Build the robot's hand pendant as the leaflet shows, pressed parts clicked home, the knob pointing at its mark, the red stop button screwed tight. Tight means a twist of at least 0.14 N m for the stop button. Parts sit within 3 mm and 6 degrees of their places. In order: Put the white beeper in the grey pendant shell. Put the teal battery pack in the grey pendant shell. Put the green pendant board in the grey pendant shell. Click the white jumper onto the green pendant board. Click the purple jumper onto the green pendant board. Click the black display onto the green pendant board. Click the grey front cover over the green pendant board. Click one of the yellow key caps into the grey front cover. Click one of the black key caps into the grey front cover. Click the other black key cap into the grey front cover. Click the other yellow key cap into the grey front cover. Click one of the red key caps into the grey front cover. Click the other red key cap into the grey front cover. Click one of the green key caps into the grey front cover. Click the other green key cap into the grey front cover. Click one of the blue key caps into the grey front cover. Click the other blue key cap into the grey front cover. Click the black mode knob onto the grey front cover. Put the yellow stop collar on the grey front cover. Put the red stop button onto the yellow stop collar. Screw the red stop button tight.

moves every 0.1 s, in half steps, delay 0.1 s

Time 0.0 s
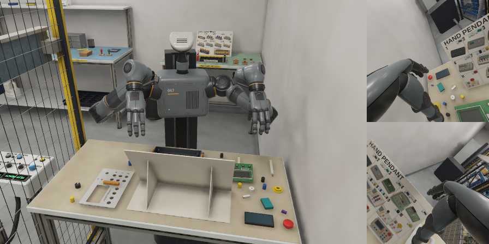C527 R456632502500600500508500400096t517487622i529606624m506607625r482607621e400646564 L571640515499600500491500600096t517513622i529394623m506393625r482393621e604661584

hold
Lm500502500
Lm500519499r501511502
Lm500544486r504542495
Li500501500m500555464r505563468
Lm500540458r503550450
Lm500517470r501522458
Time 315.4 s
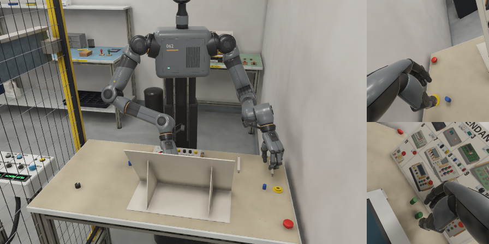C527 R486702526500600500525500403035t516521624i526572625m506572625r487540567e407640600 L589682505499600499466500594035t517479623i526428625m506428625r487460566e583645618

R502530501t500503500i500498500m500498500
R502524501
R500518500t500499500
R500512500
R501506503
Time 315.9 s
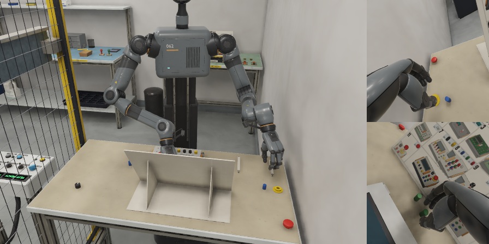C527 R487708526500600500525500403029t517524624i526570625m506570625r487540567e409641601 L589682505499600499466500594035t517479623i526428625m506428625r487460566e583645618

hold
hold
Rt500503500i500496500m500497500
Rt500505500i499494500m500495500
Ri499494500m500495500
Rt500504500i499494500m500495500
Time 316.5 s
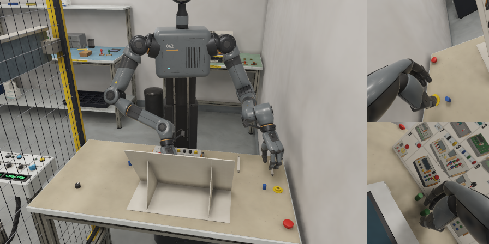C527 R487709526500600500525500403024t517526624i525566625m506567625r487540567e409642602 L589682505499600499466500594035t517479623i526428625m506428625r487460566e583645618

Rt500504500i499494500m500495500
Rt500504500i499494500m500495500
Rt500504500i499493500m500495500
Rt500504500i499493499m500495500
Rt500499500i500498499m500495500
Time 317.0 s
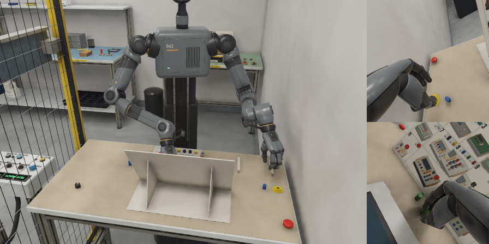C527 R487709526500600500525500403010t517532624i524558625m506560625r487540567e409642602 L589682505499600499466500594035t517479623i526428625m506428625r487460566e583645618

Rt501506498i500496498m500498498
Rt502516495i499492497m500495497r500500497
Rt502520494i499491497m500495497
Rt502517494m500494497r500500497
Ri499490497m500493497r500500497
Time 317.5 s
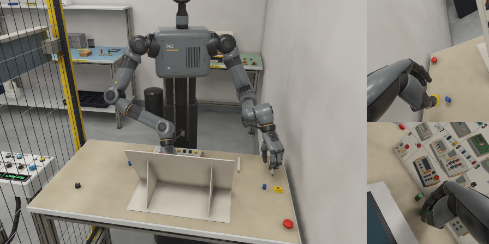C527 R487709526500600500525500403007t517533623i524555625m506558624r487540564e409642602 L589682505499600499466500594035t517479623i526428625m506428625r487460566e583645618

Rt502515495r500500497
Ri499490496r500500497
hold
Rr500501497
hold
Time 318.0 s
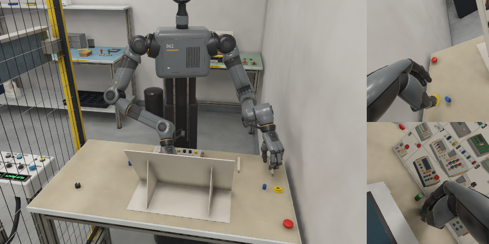C527 R487709526500600500525500403006t517534623i524555625m506558624r487540560e409642602 L589682505499600499466500594035t517479623i526428625m506428625r487460566e583645618

hold
R500494500t502516495r500501498
R498488499
R498484499
R498478504
